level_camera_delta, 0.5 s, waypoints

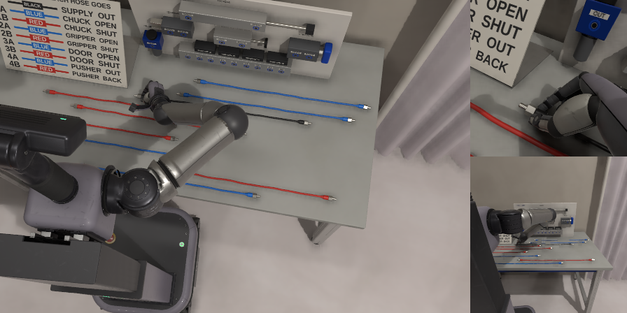R -324 1489 683, -56 81 13, 16 -5 99, 3, tips 15 25 105, 14 44 105, 5 37 56, -8 34 51. Base. Camera 2281, -2 95 30, 100 2 0

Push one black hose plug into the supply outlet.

R500489501500500500497t500517495i503483493m500501497r500501497 B500500500
